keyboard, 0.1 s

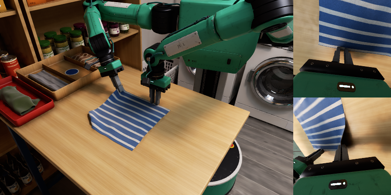R -122 518 789, 35 88 -31, -68 47 56, 2. L 30 537 727, -1 100 -1, -82 0 57, 13. Base. Camera 551, 0 58 81, 100 1 0

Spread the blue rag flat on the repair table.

R> d9 f1 w4 q1 x2 L> d9 w4 q1 x1
